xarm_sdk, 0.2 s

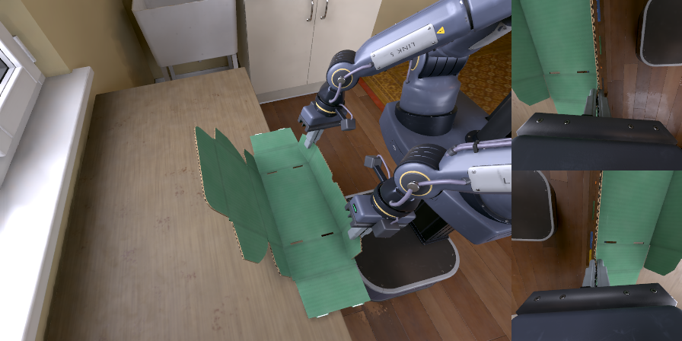R 435 -120 58, 23 0 -97, 96 17 23, 2. L 433 159 57, 23 -1 -97, -96 17 -23, 2. Base. Camera 673 332 612, -10 -58 -81, -97 24 -5
right.set_servo_cartesian([434.7, -119.6, 57.6, 167.0, 2.2, 99.8])
right.set_gripper_position(15)
left.set_servo_cartesian([433.5, 158.5, 57.2, -166.8, 1.9, -99.6])
left.set_gripper_position(17)
base.move(0.0, 0.0, 0.0)

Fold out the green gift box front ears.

right.set_servo_cartesian([431.8, -121.1, 57.0, 167.8, 0.1, 92.3])
right.set_gripper_position(26)
left.set_servo_cartesian([429.7, 159.1, 57.5, -168.2, 0.3, -92.1])
left.set_gripper_position(27)
base.move(0.1, 0.0, 0.0)
